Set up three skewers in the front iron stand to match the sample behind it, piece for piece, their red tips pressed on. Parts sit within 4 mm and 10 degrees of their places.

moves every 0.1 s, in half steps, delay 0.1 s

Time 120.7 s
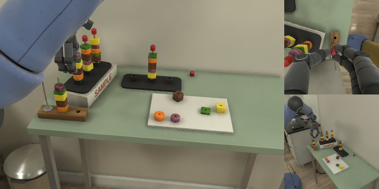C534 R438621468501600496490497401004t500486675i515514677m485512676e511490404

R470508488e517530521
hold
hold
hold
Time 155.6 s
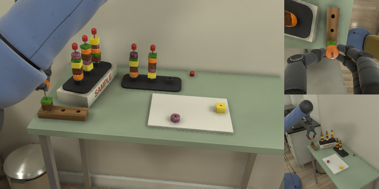C534 R419640467500600497489497401027t500474676i515524678m485523678e507505429

R498536496
R498516496
hold
hold
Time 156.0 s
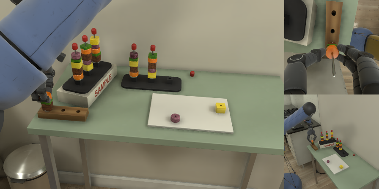C534 R419647467500600498489498401027t500474676i515524678m485523678e507508431

Rt500508498i500493498m500494498
Rt500503499i500498499m500498499
Rt500499500i500501500m500501500
Rt500498500i500502500m500502500
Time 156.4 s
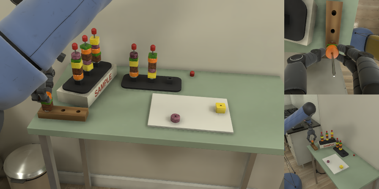C534 R419647467500600498490498401030t500472676i515525678m485524678e507508431

Rt500497500i500503500m500503500
Rt500496500i500504500m500504500
Rt500496500i500505500m500505500
Rt500498500m500504500
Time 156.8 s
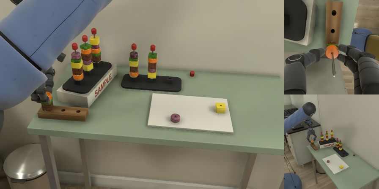C534 R419647467500600498490498401038t500468676i515529678m485528678e507508431

R499494498m500503500
R512480497
R531468494
R567474492e565518436
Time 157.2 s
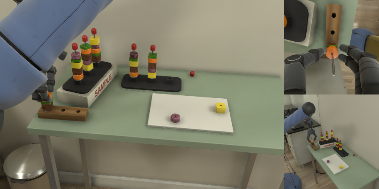C534 R423644467500600498489498401041t500467676i515531678m485531678e510507426

R603490488e587538418
R620500487e594548409
R620500487e585552408
R619498490e578556407
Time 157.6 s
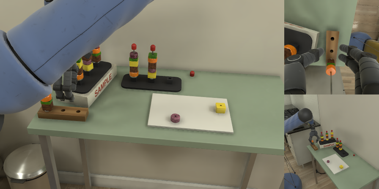C534 R448643464498600498490498401041t500467676i515531678m485531678e530516406

R619496490e571560408
R620496487e565566409
R620498487e558570412
R620500487e550574419
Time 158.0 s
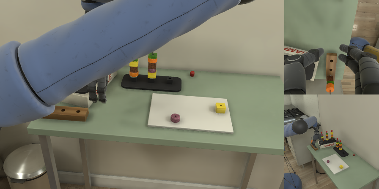C534 R475643462498600498490498401041t500467676i515531678m485531678e546532385

R616498489e542576427
R598498491e530556441
R579498493e514520456
R570496493e504496463
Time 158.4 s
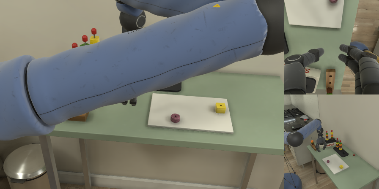C534 R497643460498600498490498401041t500467676i515531678m485531678e553544370

R574496491e503494461
R578496492e503496461
R581498492e502492462
R589508491e490458465
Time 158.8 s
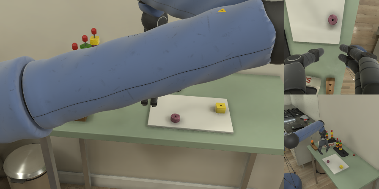C534 R514643459498600498490497401041t500467676i515531678m485531678e553543361

R599520490e474416473
R582532492e466406490
R548544493e475440508
R518536496e492482511
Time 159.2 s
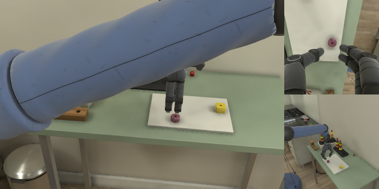C534 R531651457499600497490497401041t500467676i515531678m485531678e547526359

hold
hold
R498496496
Ri500499500m500499500
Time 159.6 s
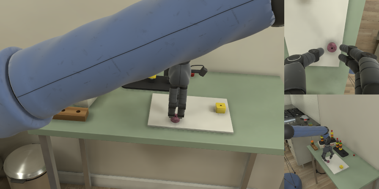C534 R532653457500600497489497401041t500467676i515531678m485531678e547526359

R497508499t500501500
R499528498t500505499i500496499m500496499
R501538497t500501500i500498500m500499500
R499532498t500505499i500495499m500496499
